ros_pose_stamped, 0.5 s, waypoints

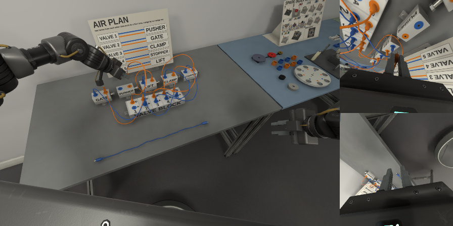R 471 -344 171, 41 28 -87, -89 -6 -45, 22. L 707 315 151, 49 -31 -81, 58 81 4, 11. Base. Camera 123 10 673, 59 8 -81, 14 -99 0
right_pose: {position: {x: 0.4709, y: -0.3443, z: 0.1713}, orientation: {x: -0.724, y: 0.639, z: -0.064, w: 0.252}}
right_gripper: {position: 0.0223}
left_pose: {position: {x: 0.7072, y: 0.3153, z: 0.1510}, orientation: {x: 0.296, y: 0.905, z: -0.076, w: 0.296}}
left_gripper: {position: 0.0114}
base: {forward: 0.0000, left: 0.0000, turn_left: 0.000}

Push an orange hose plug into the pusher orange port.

right_pose: {position: {x: 0.4707, y: -0.3443, z: 0.1711}, orientation: {x: -0.724, y: 0.639, z: -0.064, w: 0.252}}
left_pose: {position: {x: 0.7255, y: 0.3322, z: 0.0885}, orientation: {x: 0.255, y: 0.918, z: -0.080, w: 0.293}}
left_gripper: {position: 0.0005}
